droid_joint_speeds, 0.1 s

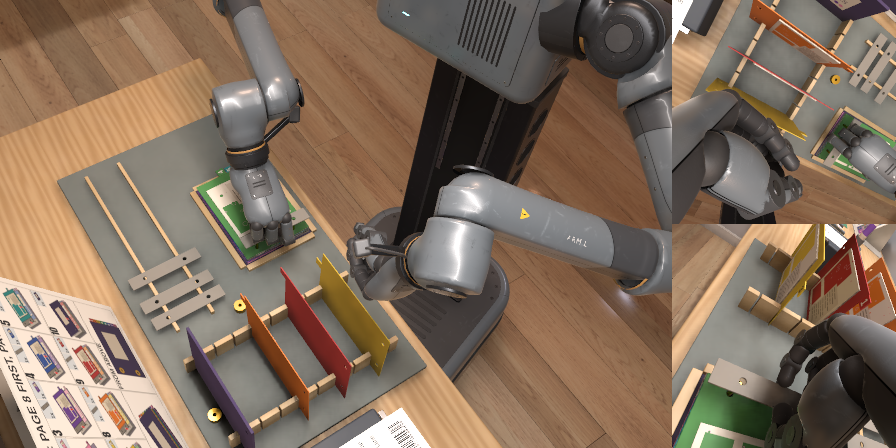R joints 6 54 -43 131 43 -56 -3, 398 -100 55, -3 -2 -100, 49 87 -3, 6, tips 17 29 108, 25 60 110, 6 44 70, -13 41 62. L joints 30 57 -23 125 99 -91 111, 432 85 257, -50 -79 -36, -34 -20 92, 5, tips 17 -36 124, 24 -58 124, 6 -58 124, -14 -58 121. Torso joints 730. Camera 903 357 1091, -47 -31 -83, -63 77 6

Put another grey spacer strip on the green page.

[-0.03, 0.01, 0.00, 0.00, -0.02, 0.03, -0.01, 1.00, 0.000, 0.000, 0.000, 0.000, 0.000, 0.000, 0.000, 0.000, 0.000, 0.000, 0.000, 0.000, 0.00, 0.00, 0.00, 0.01, 0.00, 0.00, 0.01, 0.94, 0.000, 0.000, 0.000, 0.000, 0.000, 0.000, 0.000, 0.000, 0.000, 0.000, 0.000, 0.000, 0.000]
